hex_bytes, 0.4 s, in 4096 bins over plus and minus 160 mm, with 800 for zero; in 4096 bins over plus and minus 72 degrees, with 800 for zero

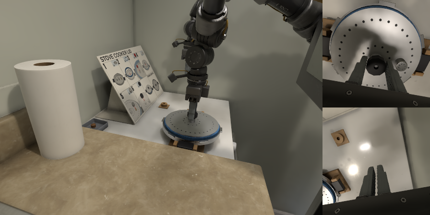R 144 231 917, 0 100 0, 38 0 92, 6. L 127 302 592, 0 100 1, 32 -1 95, 37. Base. Camera 391, 2 43 90, 100 -4 0

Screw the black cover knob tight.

800800800800800800ED580C7F57ED800800806B80800800800
